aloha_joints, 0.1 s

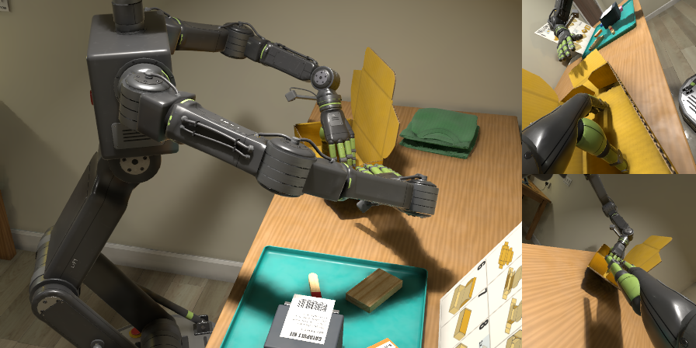R joints 79 45 -105 55 -17 73 72, 518 -227 903, -3 42 -91, -4 91 42, 32, tips 64 101 73, 27 144 97, 5 151 104, -18 145 97, -39 122 87. L joints 69 34 -86 80 104 -52 -53, 503 78 856, 1 -2 -100, -6 100 -2, 96, tips 14 11 123, 21 -102 125, 5 -105 125, -12 -105 122, -27 -102 104. Torso joints 447. Base. Camera 66 -1422 1732, 14 85 -50, 98 -17 -2
[1.203, 0.597, -1.495, 1.388, 1.820, -0.913, -0.933, 1.00, 0.014, 0.011, 0.123, 0.021, -0.102, 0.125, 0.005, -0.105, 0.125, -0.012, -0.105, 0.122, -0.027, -0.102, 0.104, 1.372, 0.785, -1.836, 0.968, -0.304, 1.275, 1.258, 0.33, 0.064, 0.101, 0.073, 0.027, 0.144, 0.097, 0.005, 0.151, 0.104, -0.018, 0.145, 0.097, -0.039, 0.122, 0.087, 0.447, 0.000, 0.000, 0.000]

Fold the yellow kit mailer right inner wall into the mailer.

[1.203, 0.585, -1.509, 1.375, 1.806, -0.917, -0.922, 1.00, 0.014, 0.011, 0.124, 0.021, -0.103, 0.125, 0.002, -0.105, 0.126, -0.012, -0.105, 0.122, -0.028, -0.103, 0.103, 1.371, 0.784, -1.835, 0.959, -0.303, 1.281, 1.255, 0.30, 0.056, 0.104, 0.074, 0.027, 0.143, 0.097, 0.004, 0.153, 0.102, -0.018, 0.145, 0.097, -0.040, 0.124, 0.084, 0.447, 0.000, 0.000, 0.000]
